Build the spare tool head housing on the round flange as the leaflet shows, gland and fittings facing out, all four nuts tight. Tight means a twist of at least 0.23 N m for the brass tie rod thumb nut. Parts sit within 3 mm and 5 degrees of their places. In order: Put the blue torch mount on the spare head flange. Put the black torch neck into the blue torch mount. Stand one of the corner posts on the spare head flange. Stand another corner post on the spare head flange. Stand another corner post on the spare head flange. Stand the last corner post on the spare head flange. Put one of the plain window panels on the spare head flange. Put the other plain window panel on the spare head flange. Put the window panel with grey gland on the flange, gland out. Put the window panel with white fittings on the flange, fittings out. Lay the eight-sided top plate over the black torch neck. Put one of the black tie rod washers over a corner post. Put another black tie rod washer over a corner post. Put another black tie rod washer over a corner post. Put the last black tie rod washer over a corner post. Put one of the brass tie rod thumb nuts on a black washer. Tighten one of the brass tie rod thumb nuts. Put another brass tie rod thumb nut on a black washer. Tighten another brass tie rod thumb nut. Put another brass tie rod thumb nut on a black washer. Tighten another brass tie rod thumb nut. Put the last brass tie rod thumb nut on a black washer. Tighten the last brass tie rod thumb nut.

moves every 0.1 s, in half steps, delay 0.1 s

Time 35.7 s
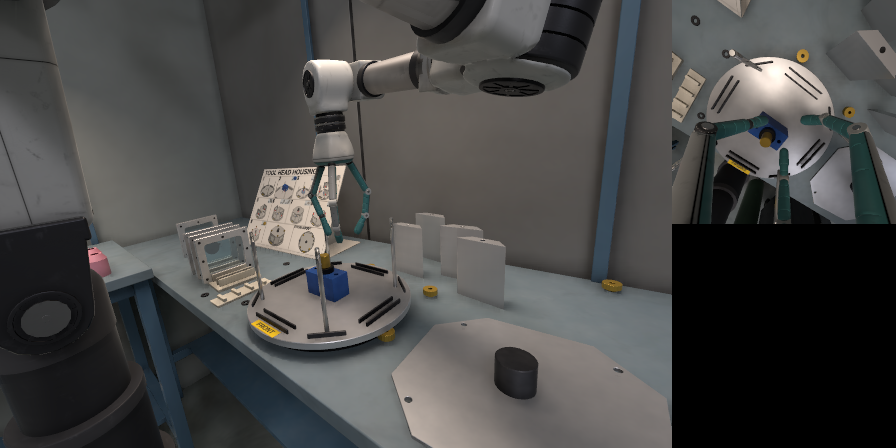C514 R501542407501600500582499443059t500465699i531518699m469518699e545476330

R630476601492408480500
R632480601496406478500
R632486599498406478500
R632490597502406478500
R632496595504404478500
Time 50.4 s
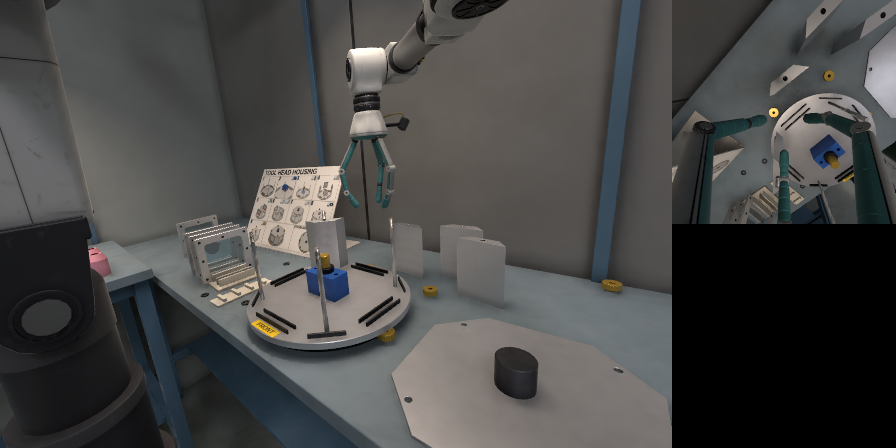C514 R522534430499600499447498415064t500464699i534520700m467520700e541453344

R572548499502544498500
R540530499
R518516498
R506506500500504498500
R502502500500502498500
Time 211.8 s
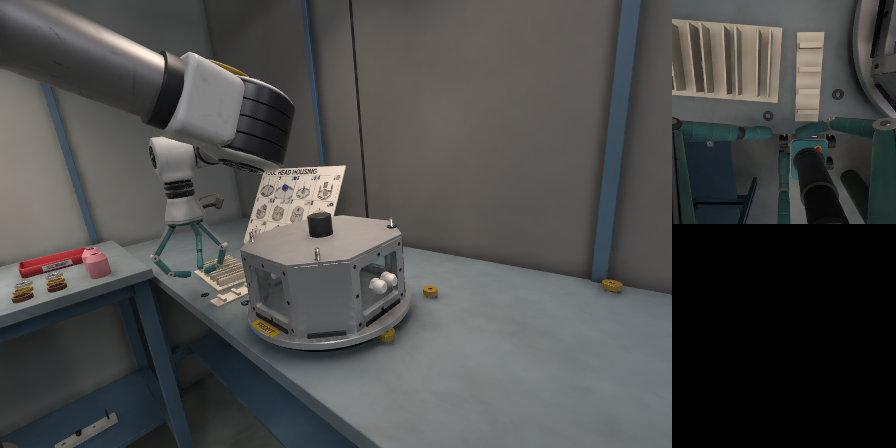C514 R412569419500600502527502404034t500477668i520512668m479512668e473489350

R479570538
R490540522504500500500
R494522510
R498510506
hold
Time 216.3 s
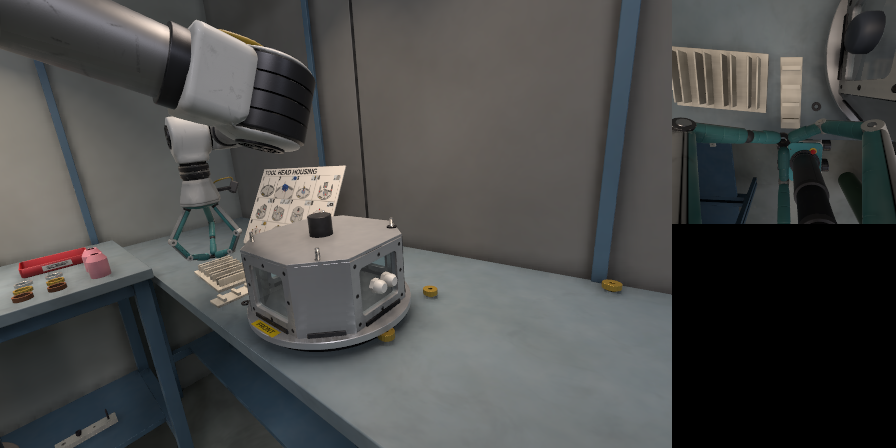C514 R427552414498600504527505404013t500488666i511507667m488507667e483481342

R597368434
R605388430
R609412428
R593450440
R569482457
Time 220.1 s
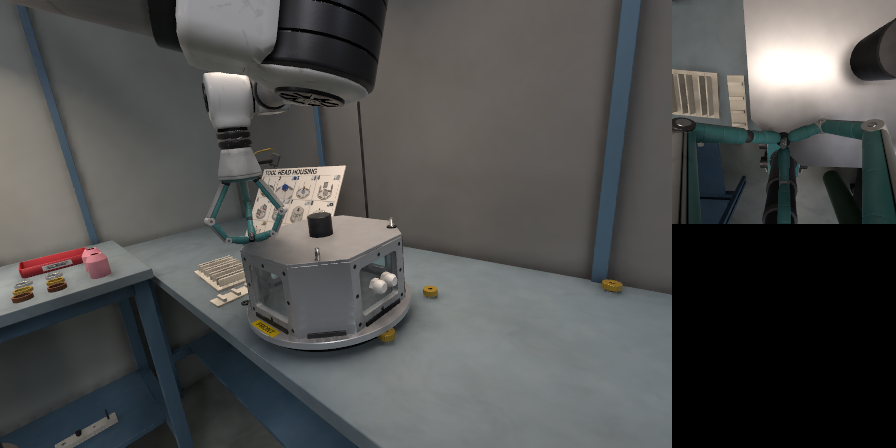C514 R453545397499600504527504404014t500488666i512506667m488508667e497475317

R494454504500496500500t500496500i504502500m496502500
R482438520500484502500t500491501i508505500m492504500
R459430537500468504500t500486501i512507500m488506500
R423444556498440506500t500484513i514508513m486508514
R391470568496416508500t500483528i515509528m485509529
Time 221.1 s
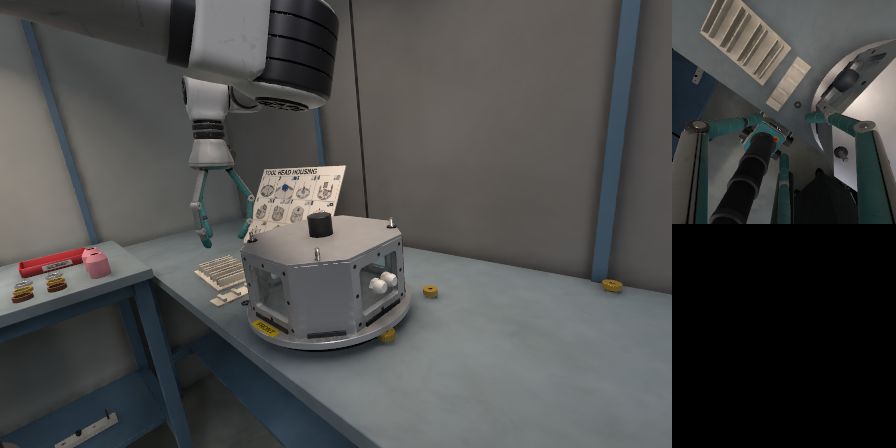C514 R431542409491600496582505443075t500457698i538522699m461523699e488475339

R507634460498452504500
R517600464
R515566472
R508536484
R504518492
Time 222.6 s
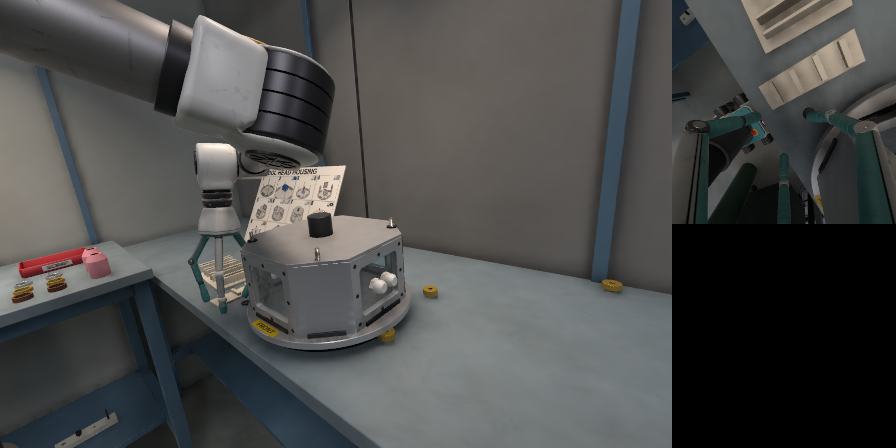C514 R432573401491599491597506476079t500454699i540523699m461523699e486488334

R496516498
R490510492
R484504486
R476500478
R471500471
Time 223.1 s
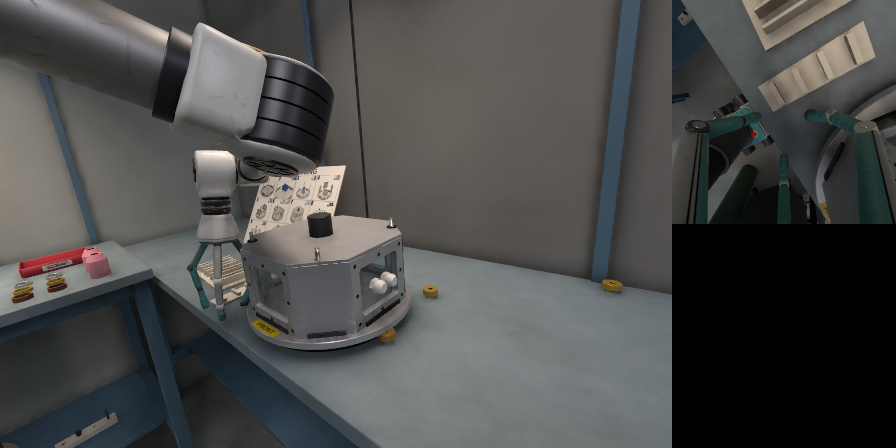C514 R430576400491599491597506475079t500454699i540523699m461523699e485490333

R469500469
R471500473
R478498482
R488494490i499500501
R494486496
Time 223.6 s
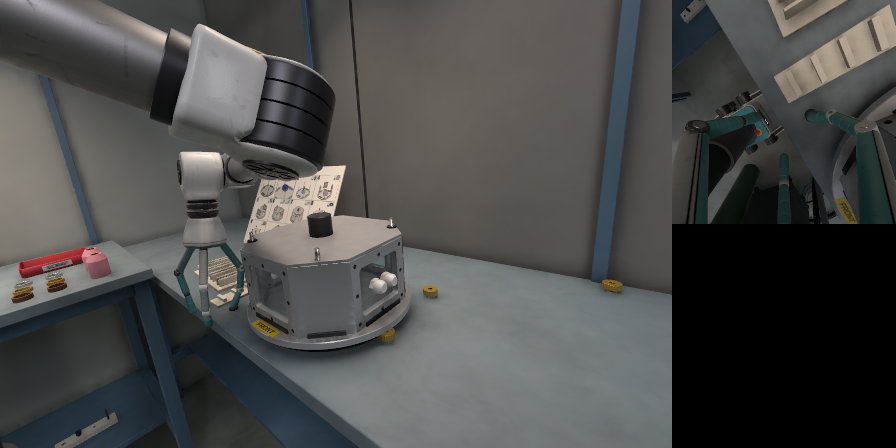C514 R426576395491599492597506475079t500454699i540523699m461523699e485491332

R496480498
R498478500
hold
R498488500
Ri500500499
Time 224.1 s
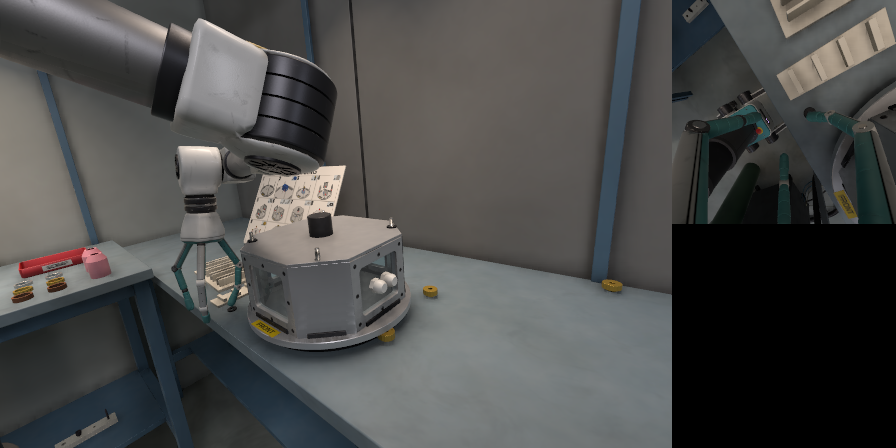C514 R425573395491599491597506475079t500454699i539523700m461523699e486490332

hold
hold
hold
R506498508502496498500t500506495i495497494m505497494
R516498516504490496500t500511480i490494479m510494479
R522500524506484496500t500513472i489493470m511494471
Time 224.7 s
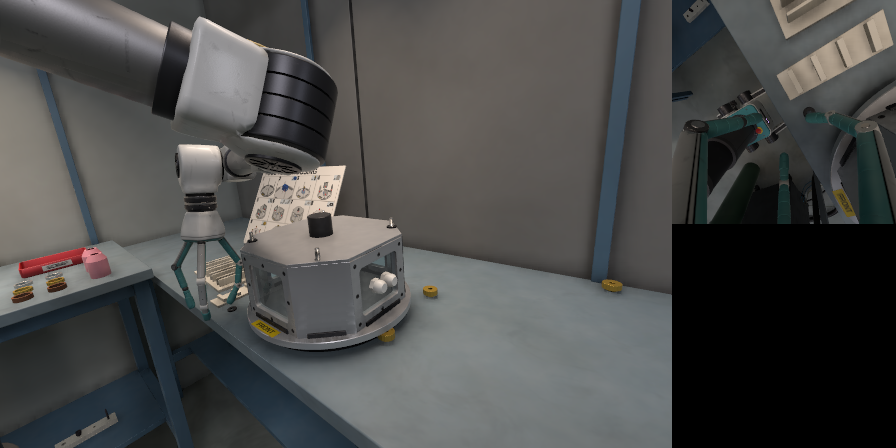C514 R426572395491599491597506475069t500459696i535520695m465520695e486489332

R523504528508480496500t500511476i491495477m509495477
R523512528508476496500t500508491i496497494m504497493
R522520524510476496500t500505498i495497498m505497498
R516528520510474494500t500503499i498499499m503498499
R512534518510476496500t500502499m501500498
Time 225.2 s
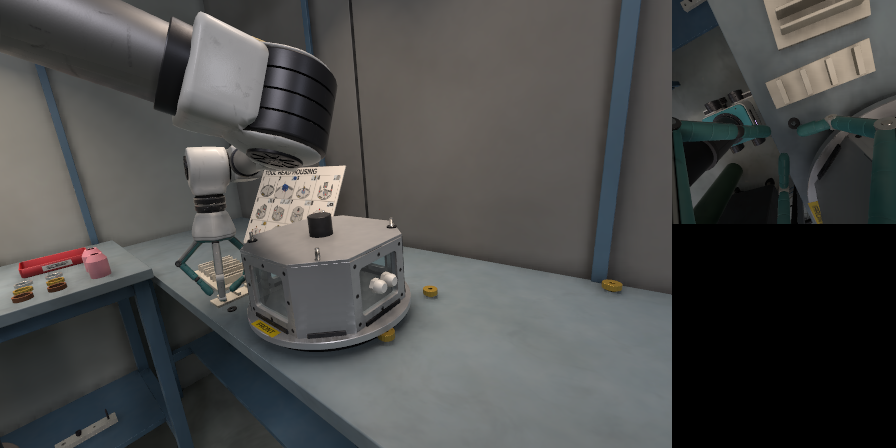C514 R431575401495600496600505491036t500475668i521512668m479512669e486488333

R508532512508480496500t500501499i499500499m501499499
R504528510506486498500
R502520506
R500512504
R500506502
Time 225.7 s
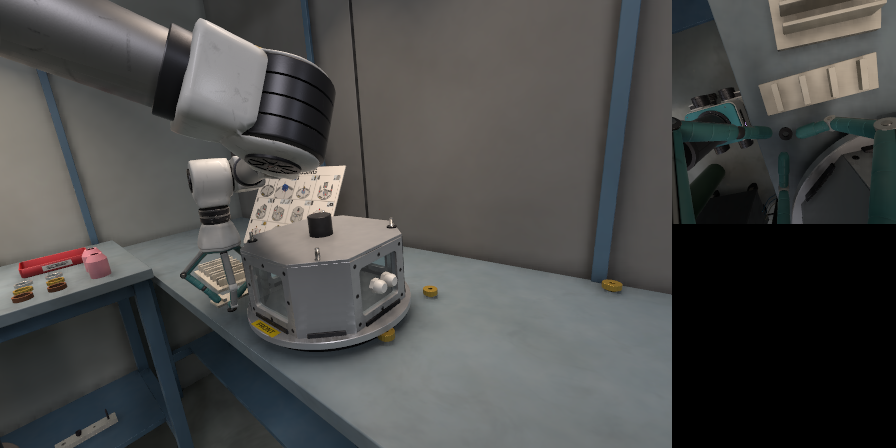C514 R433580403497600500600503501034t500476668i520512667m480511668e486489333

hold
hold
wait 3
R498512498
R498524498
R498528498500498500500
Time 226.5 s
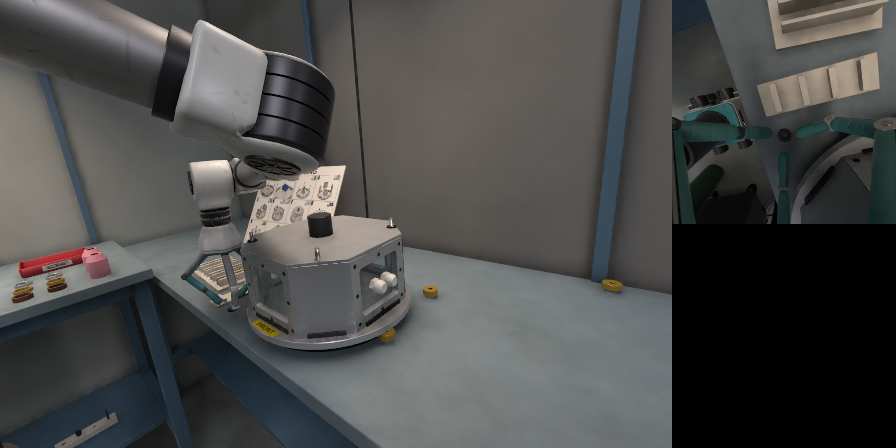C514 R433581403497600500600503501034t500476668i520512667m480511668e486490332

R498522500
hold
hold
hold
Rt500503500i498499500m502499500
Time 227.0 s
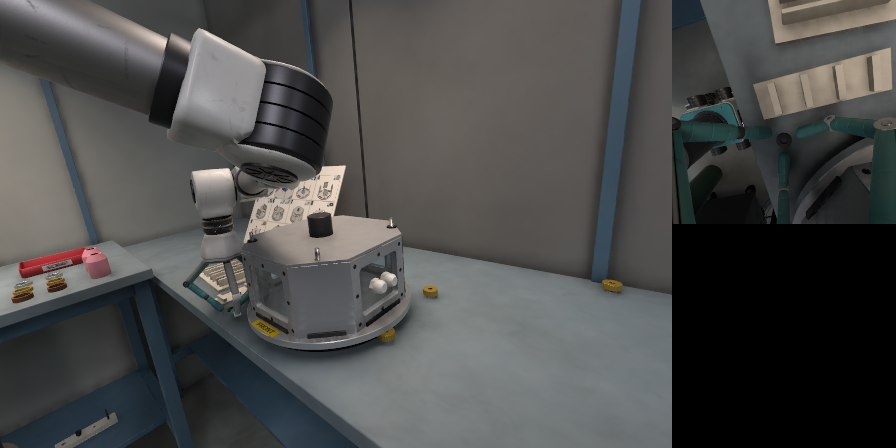C514 R433585403496600500600504502034t500476667i520512667m480511667e485492332

Rt500505500i496497500m504498500
Rt500505500m504498500
R498502500t500505500i496498500m504498500
Rt500505500i496498500m504498500
Rt500504501i496498501m504498501
R498500500t500504501i496498501m504498501
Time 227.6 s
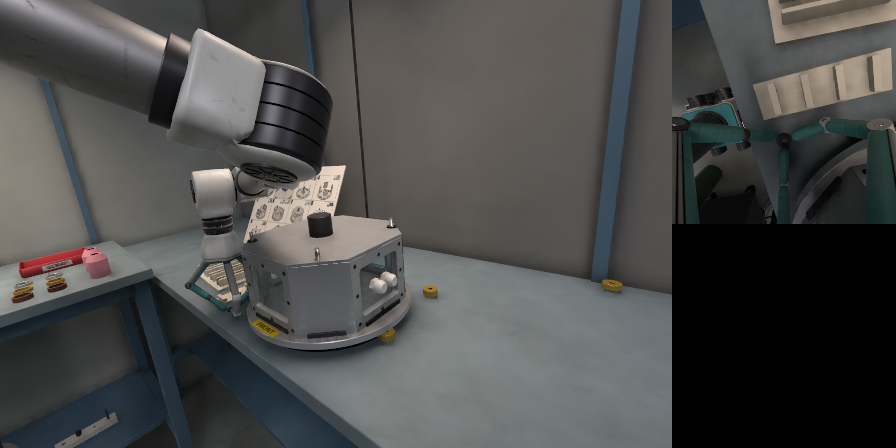C514 R433585403496600500600504502018t500485667i514508667m486508667e485492332

Rt500504501i496498501m504498501
Rt500500499i499499500m501500500
Rt500503498i495497497m505497497
Ri495497496
R496500498t500503499
hold
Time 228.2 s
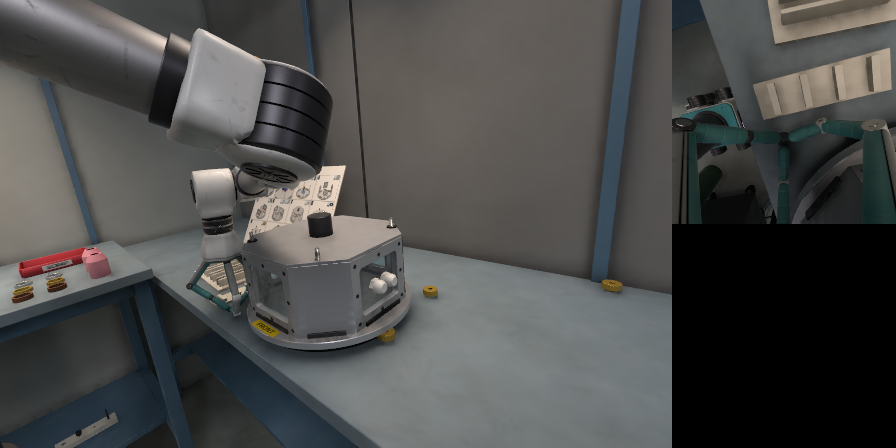C514 R433585403496600500600504502013t500489666i512507667m488507668e485492332

Rt500503498i494497497m506497496
Rt500504498m507497496
R498500500i493496497m508496496
hold
Rt500506497i491495496m509495495
hold
R498498500t500507496i490495495m511495494
R498492500i489494494m511494493
R496482500
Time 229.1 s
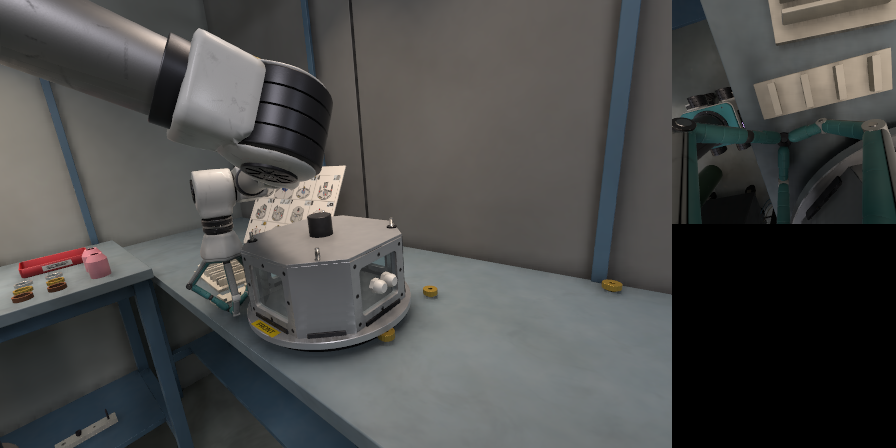C514 R433585403496600500600504502013t500489666i512507667m488506667e485492332

R488466506500504500500
R480450512502510500500
R466420517502534500500
R460392517500560500500
R462366509500588500500
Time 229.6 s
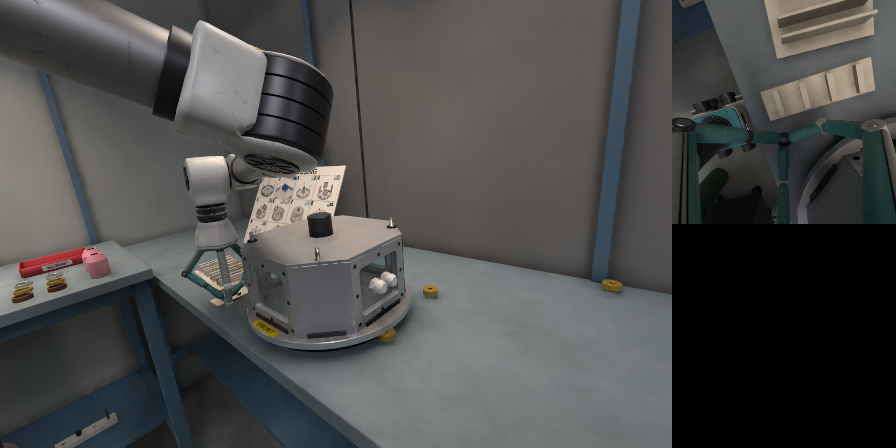C514 R429575405496600501599504488013t500489666i512507667m488506667e485488335

R472354495500606500500
R490352476500618500500
R513356456500624500500
R537368437498626500500
R556380423498626500500
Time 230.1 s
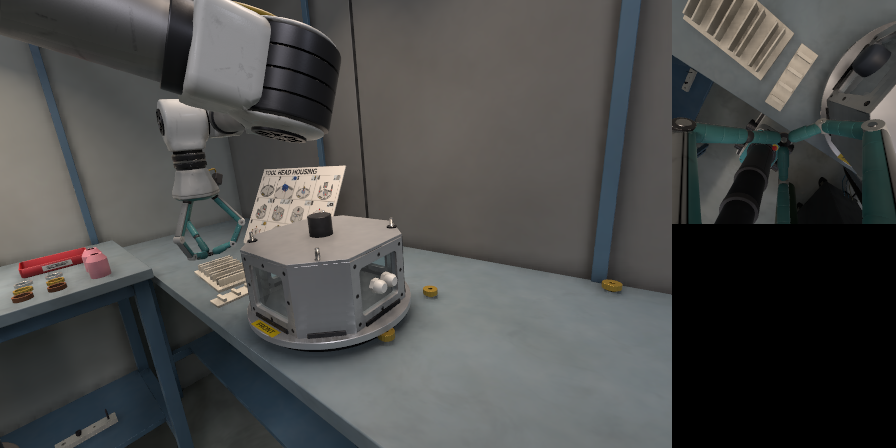C514 R428550402498600504570504429013t500489666i512507667m488506667e488482334

R574398415498626500500
R588412410500626500500
R600430408500626500500
R608444406500626500500t500508495m512495493
R616458408498626500500
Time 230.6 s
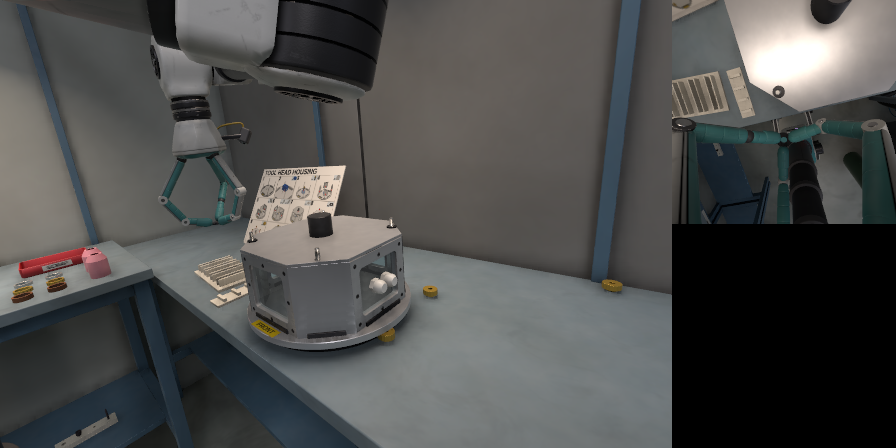C514 R444531386501600505493505400013t500489666i512507667m488506667e498475317

R622470412498626500500
R628484419498626500500
R632494425500624500500
R635508435500614500500
R633518445500598500500
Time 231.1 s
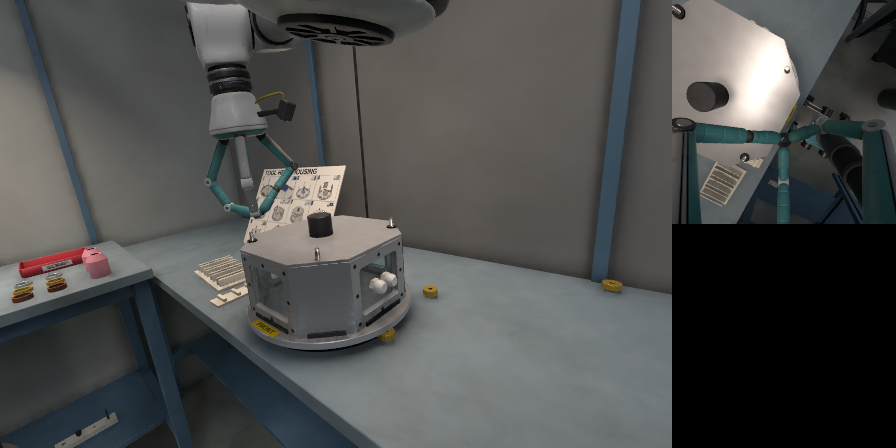C514 R469527369503600503421504439013t500489666i512507667m488506667e503472291

R609526462500568500500
R577526476500540498500
R542520489500518498500
R520512496
R508506498
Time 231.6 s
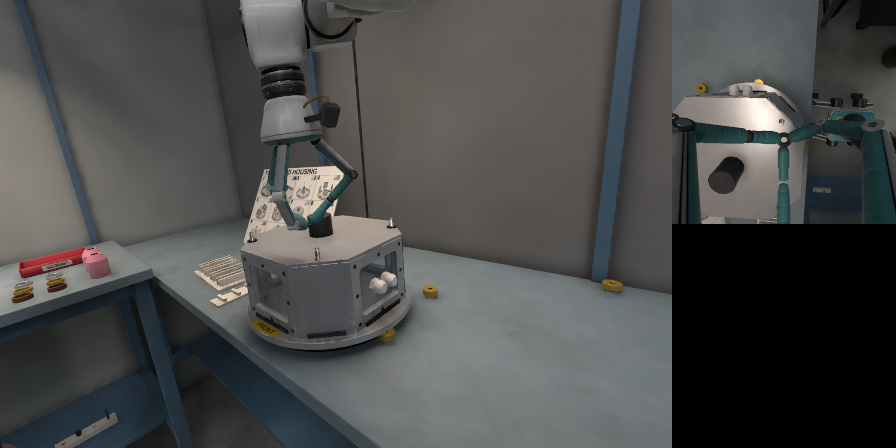C514 R487532363504600502404504473013t500489666i512507667m488506667e502471276

hold
hold
hold
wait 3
R500514500
R504530502498500500500
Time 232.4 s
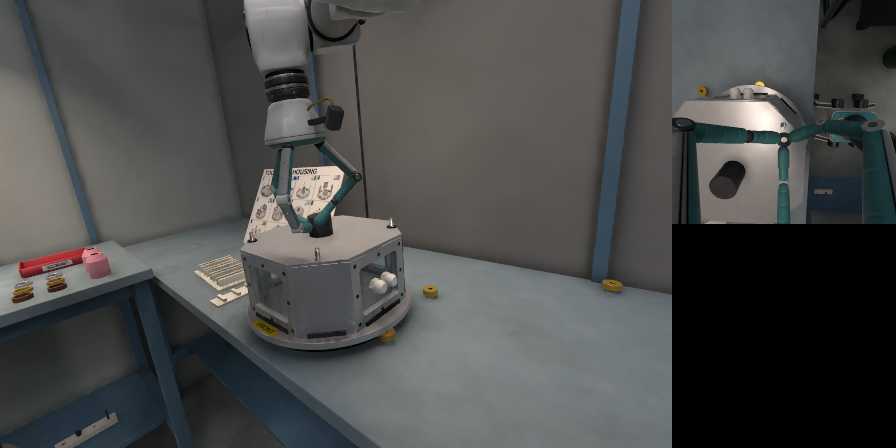C514 R488533362504600502404504473013t500489666i512507667m488506667e502472275

R504544502i490493494m513495493
R502544502
R500536502500500500500
R498526500
hold
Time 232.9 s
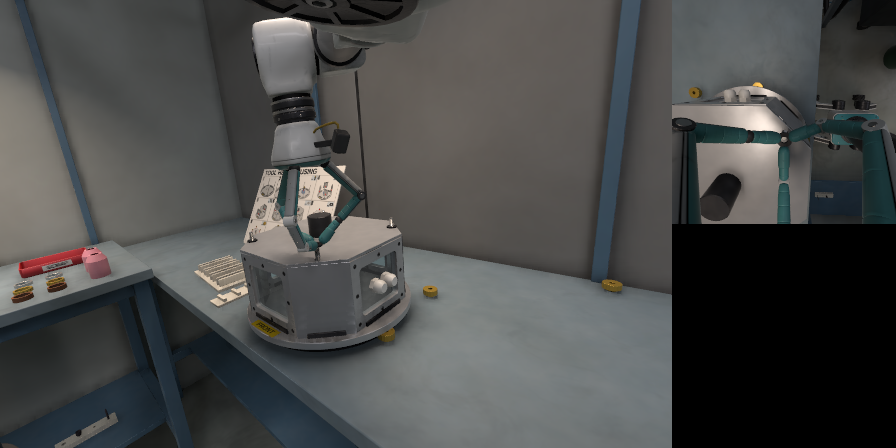C514 R489540363504600501404504473013t500489666i512507667m488507667e501474275

hold
hold
hold
R496512500
R496522500
R496522500
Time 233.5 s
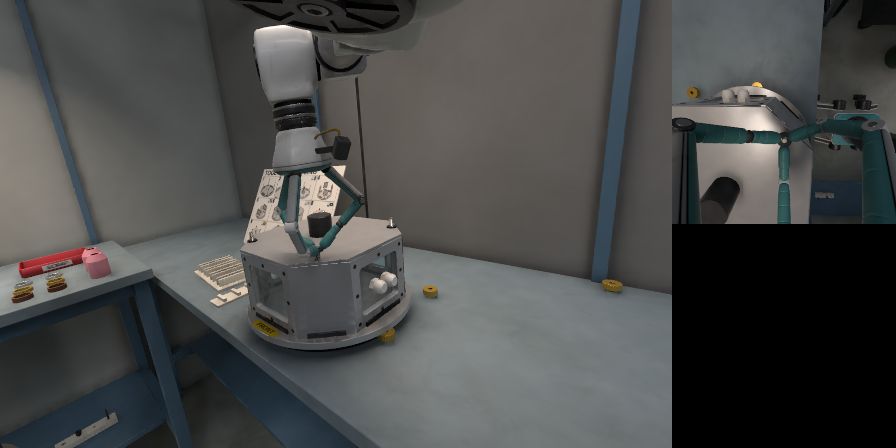C514 R489542363504600501404504473013t500489666i512507667m488507667e501475275

R498514500
hold
hold
hold
hold
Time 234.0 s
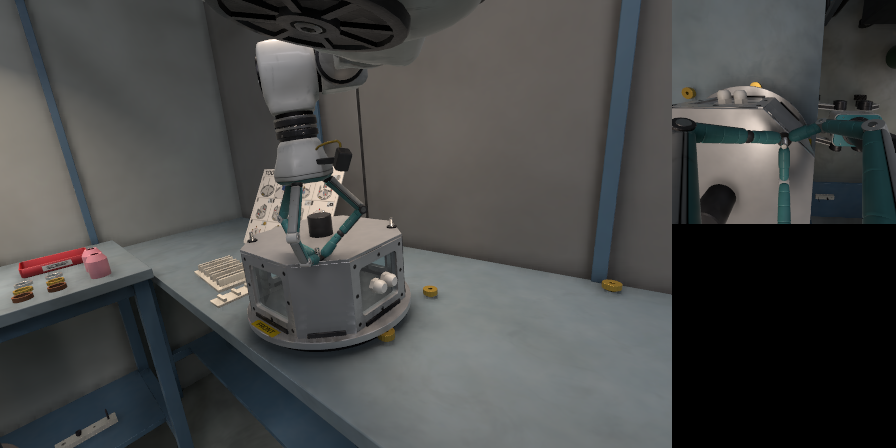C514 R489545363504600501404504473013t500489666i512507667m488507667e501476275

R496496500t500504498i494496497m506497497
R496494500t500500501i499500500m501500500
R496488500t500499500i501500500m499500500
R496480500t500498500i502501500m498501500
R498450500t500497499i503502500m497502500
R498426500t500492501i506504500m494504500
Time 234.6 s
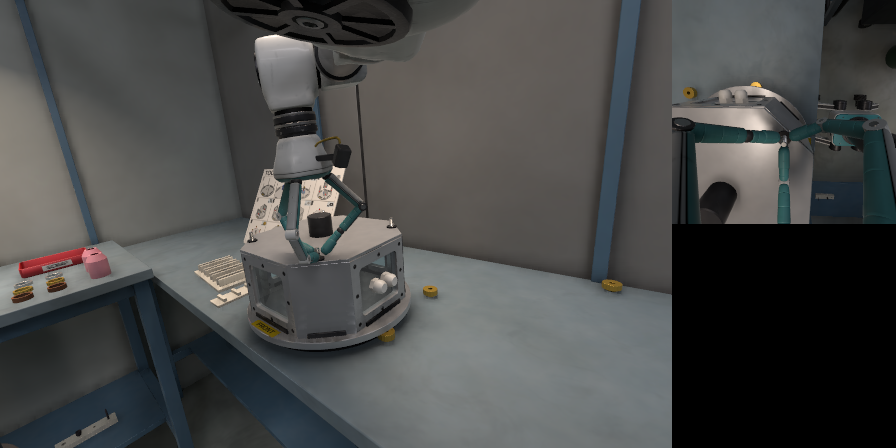C514 R489544363504600501404504473016t500487666i514507668m487507667e501476275

R498430500t500491501i506504500m493504500
Rt500493501
Rt500497501
hold
hold
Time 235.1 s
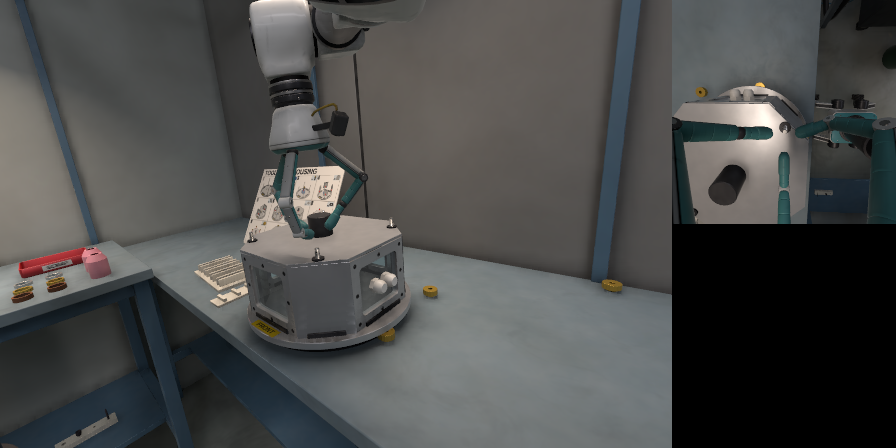C514 R489534363504600501404504473034t500477667i520511668m480512667e502473275

hold
Rt500497504i502502504m498501504
Rt500481518i515509518m485508518
Rt500455530i538522530m462522530
Rt500441524i546526525m454527525
Rt500454510i537521511m463522511
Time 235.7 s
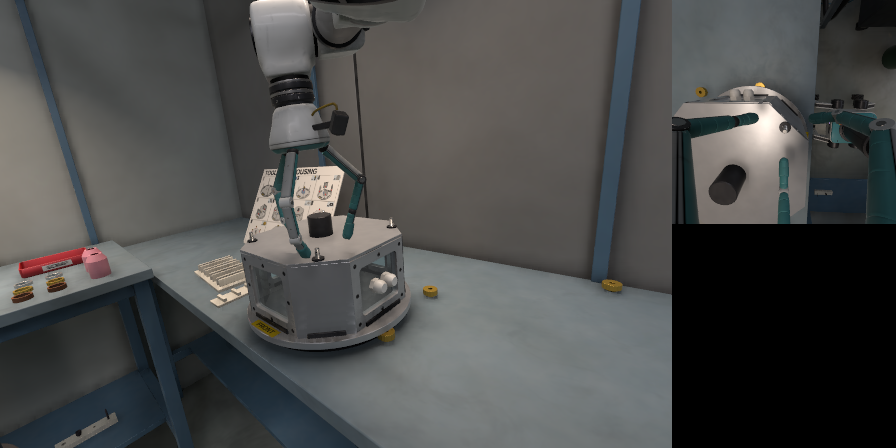C514 R489534363504600501404504473127t500428699i559534699m440534698e502473275

Rt500478501i524514501m476514501
Rt500492499
Rt500497500
hold
R500492492500498500500t500507500i495497500m506497500
R506484480500492498500t500512500i490494500m511494500
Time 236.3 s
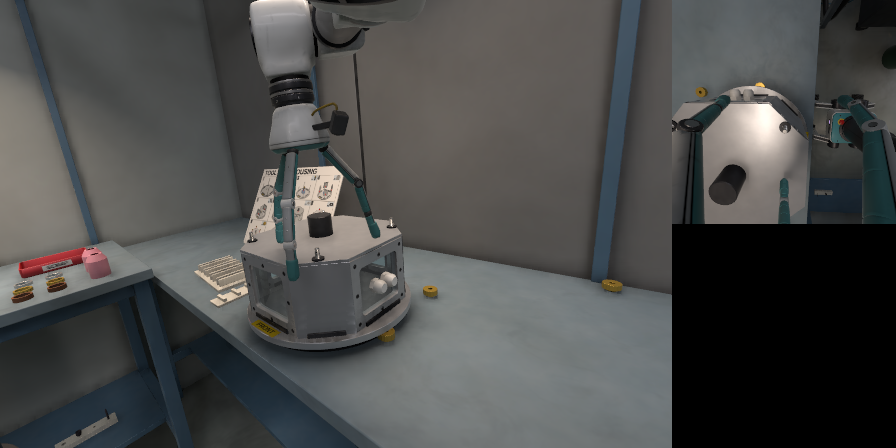C514 R489534363504600501404504473175t500404700i584548700m416548699e502473275

R521476464504476492500t500511500i491494500m510494500
R539472453506454484500t500511500i491495500m510494500
R555474445512434478500t500511500i491495500m510494500
R567476443517418474500t500511500i491495500m510494500
R575482442521410472500t500511500i491495500m510494500
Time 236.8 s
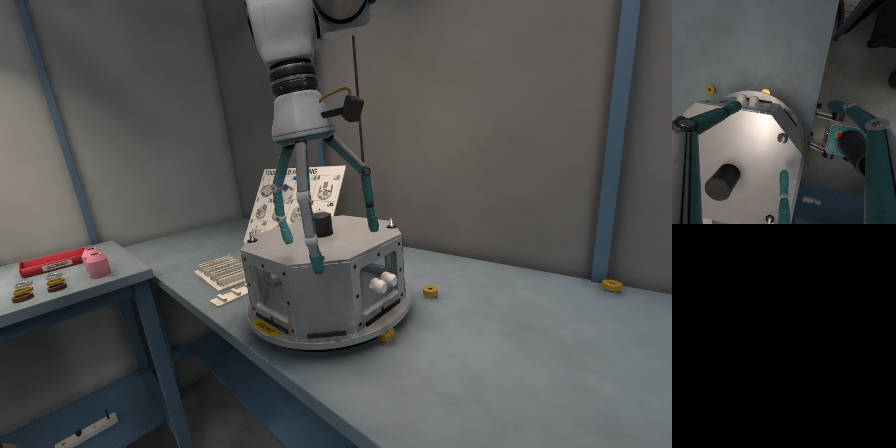C514 R494531357509599505411511455142t500423700i568539700m433539700e500469266

R581490444525406474500t500511500i491495500m510494500
R583502448528406477500t500511500i491495500m510494500
R587512454530406481500t500511500i491495500m510494500
R585524462532410485500t500511500i491494500m510494500
R581538472534412489500t500511500i490494500m510494500
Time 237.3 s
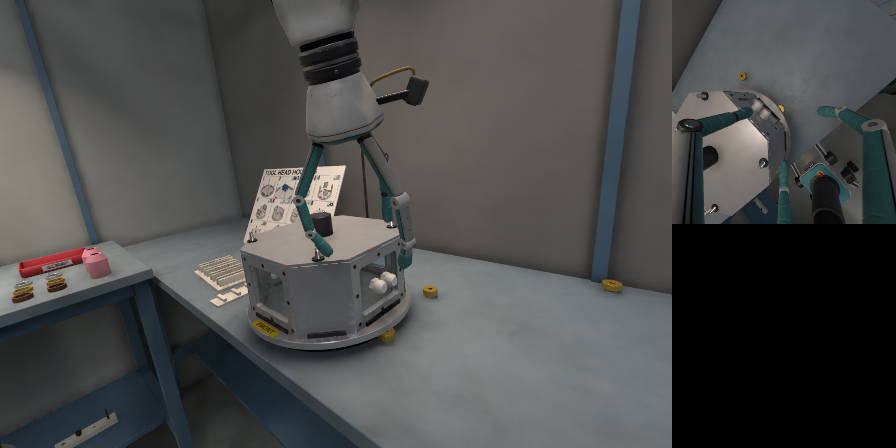C514 R510530348514595529455532417106t500442700i553531700m450529699e490460239

R572554483534414491500t500512500i490494500m510494500
R562568493536416495500t500512500i490494500m510494500
R550576505536416497500t500512500i490494500m510494500
R536582515534416501500t500512500i489494500m510494500
R524586524534418505500t500506500i489494500m509495500e536582575
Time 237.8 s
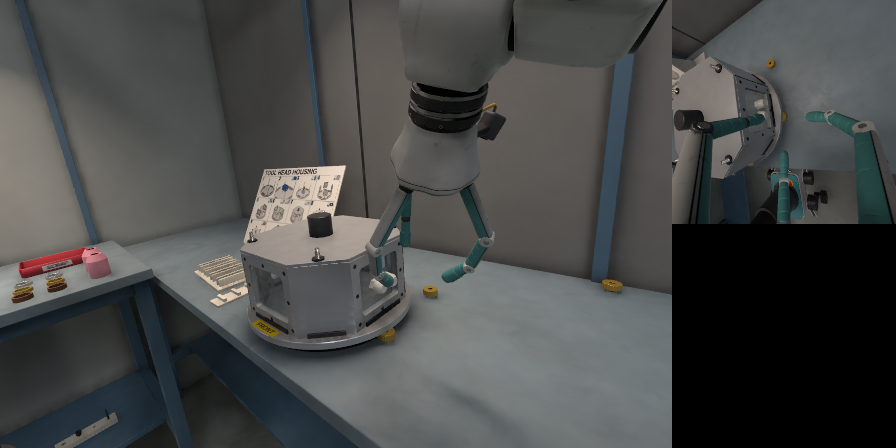C514 R522540346493585551507552415068t500462700i538521700m466519700e486459232

R509590532532418509500t500506500i495497500m504498500
R497594540528428511500i495497500m503499500
R485596548520450506500t500508498i491495498m508495498
R477590544510472504500t500500499i497498500m501499500
R477568534504488500500t500498500
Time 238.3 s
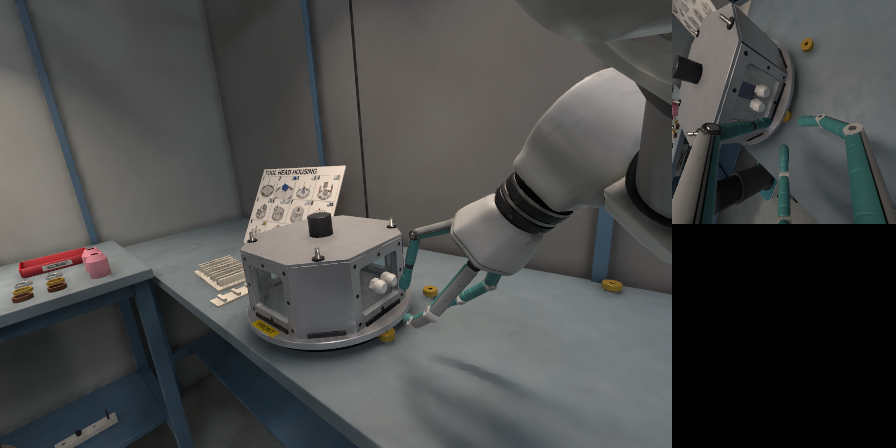C514 R523557352460573556541568440043t500473699i525514699m476514699e493477249

R482542522
R490522512i501501500
R492510506
hold
R496500502
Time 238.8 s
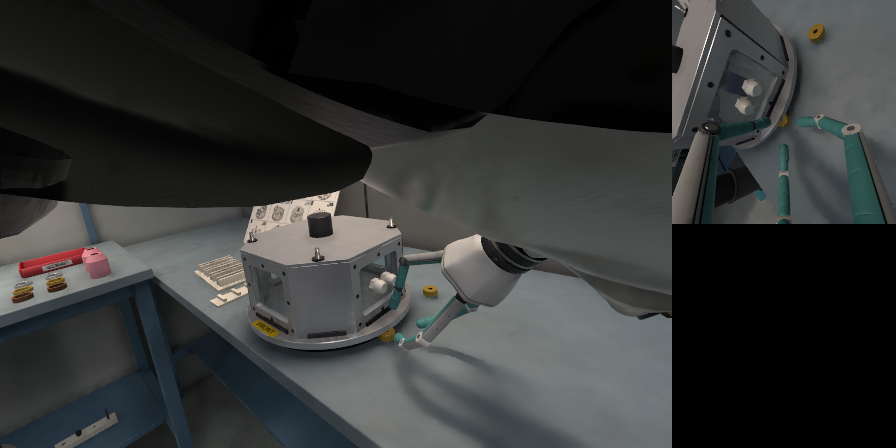C514 R520567357457572555544570443045t500471699i525514700m475514699e493483255

hold
hold
hold
Rt500509500
Rt500516498
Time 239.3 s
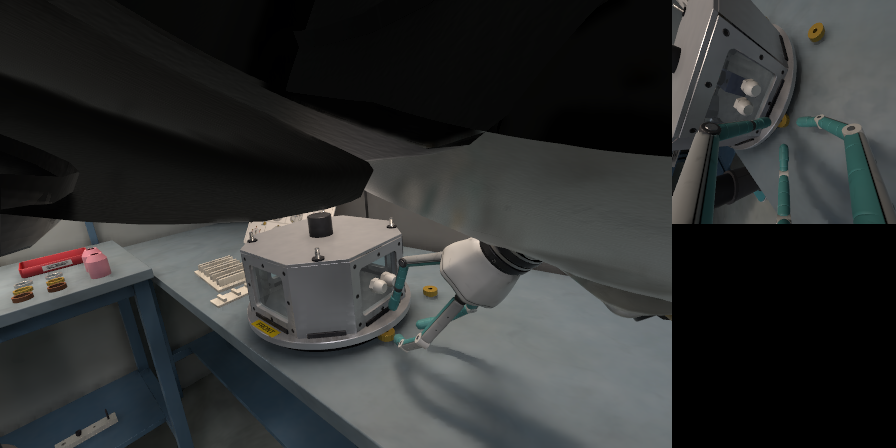C514 R520567357457572555544569443045t500471699i525514700m475514699e493483255

Rt500523493
Rt500523492
Rt500522491
Rt500521489
Rt500520488
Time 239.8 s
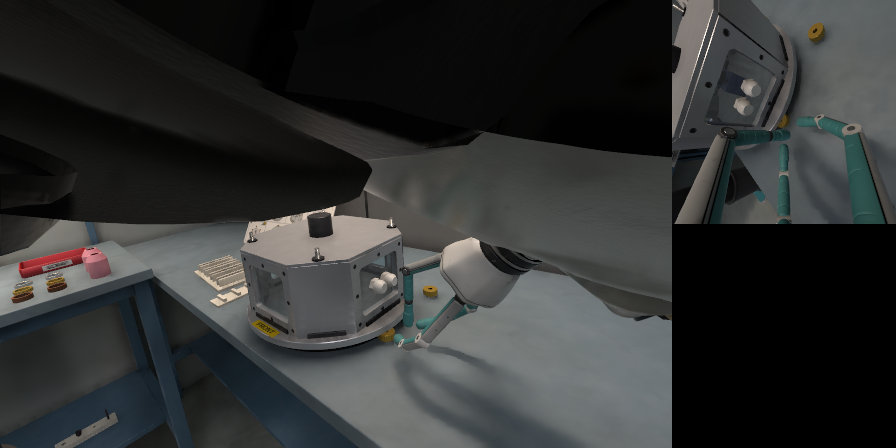C514 R520567357457572555544569443031t500508688i525514700m475514699e493483255

Rt500517490
Rt500514492
Rt500513493
Rt500512493
hold
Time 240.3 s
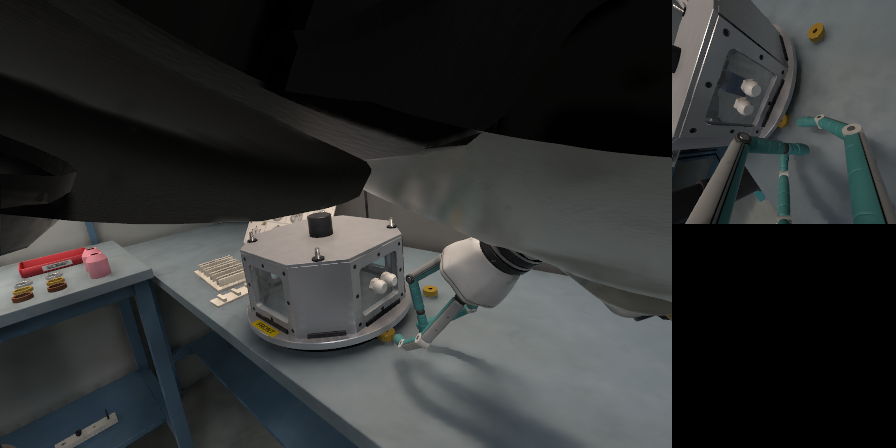C514 R520567357457572555544569443049t500535672i525514700m475514699e493483255

hold
R490508508
R482520518
R473530525
R469534531
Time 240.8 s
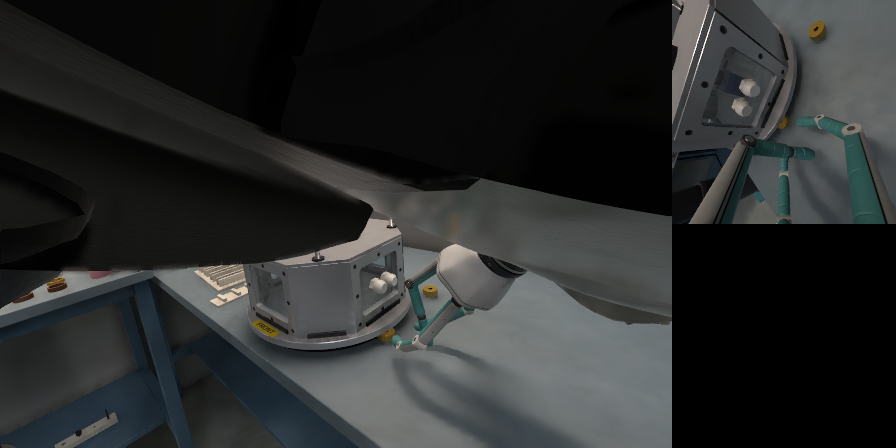C514 R519569358457572555544569443053t500541669i525514700m475514699e493484256

R467528535
R467522537
R471512531
R480506522
R488500510
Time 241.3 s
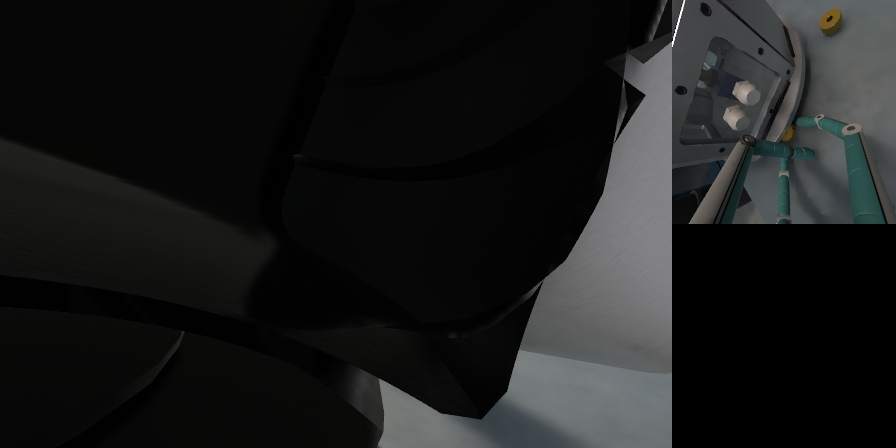C514 R513575365457572555544569443053t500541669i525514700m475514699e493488260

R492498504
hold
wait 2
R496498502
R494498502502498500500
hold
